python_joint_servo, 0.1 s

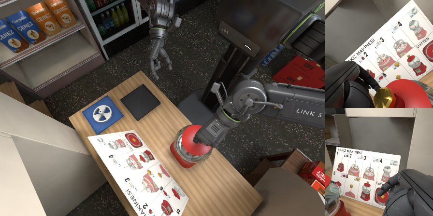R joints 70 59 -65 134 59 -57 90, 457 -73 1195, -1 65 -76, 100 3 0, 33, tips 13 8 105, 13 71 106, 5 37 63, -9 34 56, -18 33 50. L joints 121 52 -121 121 68 -65 79, 512 189 1168, -2 -1 -100, -100 -6 2, 17, tips 11 -19 104, 12 -60 105, 6 -38 53, -8 -34 48, -18 -34 43. Torso joints 853. Base. Camera 682 199 1667, -25 -31 -92, -77 64 -1
right.servo_j([1.214, 1.036, -1.134, 2.330, 1.037, -0.993, 1.564])
right.gripper.move(0.033)
right.move_thumb(0.013, 0.008, 0.105)
right.move_index(0.013, 0.071, 0.106)
right.move_middle(0.005, 0.037, 0.063)
right.move_ring(-0.009, 0.034, 0.056)
right.move_little(-0.018, 0.033, 0.050)
left.servo_j([2.117, 0.901, -2.103, 2.108, 1.180, -1.127, 1.375])
left.gripper.move(0.017)
left.move_thumb(0.011, -0.019, 0.104)
left.move_index(0.012, -0.060, 0.105)
left.move_middle(0.006, -0.038, 0.053)
left.move_ring(-0.008, -0.034, 0.048)
left.move_little(-0.018, -0.034, 0.043)
torso.move(0.853)
base.move(0.000, 0.000, 0.000)

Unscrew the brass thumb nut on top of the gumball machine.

right.servo_j([1.211, 1.039, -1.135, 2.329, 1.036, -0.988, 1.562])
right.gripper.move(0.034)
right.move_thumb(0.013, 0.007, 0.105)
right.move_little(-0.018, 0.033, 0.049)
left.servo_j([2.195, 0.639, -2.209, 2.030, 1.307, -1.399, 2.016])
left.gripper.move(0.002)
left.move_thumb(0.015, -0.036, 0.099)
left.move_index(0.015, -0.041, 0.100)
left.move_little(-0.018, -0.035, 0.042)
